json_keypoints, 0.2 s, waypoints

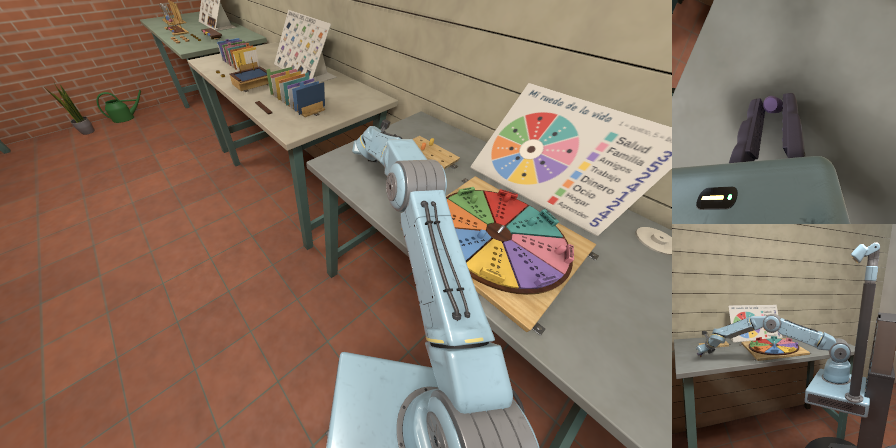R 870 186 881, 74 -8 -67, -11 -99 0, 21. Base. Camera 17 197 1448, 64 11 -76, 16 -99 0
{"arm": {"points": [781.8, 195.5, 960.8, 872.6, 206.2, 880.5, 868.2, 165.2, 880.5]}, "base": [0.0, 0.0, 0.000]}

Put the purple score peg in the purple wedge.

{"arm": {"points": [781.9, 195.3, 960.9, 871.7, 195.9, 880.6, 869.5, 175.3, 880.7]}}
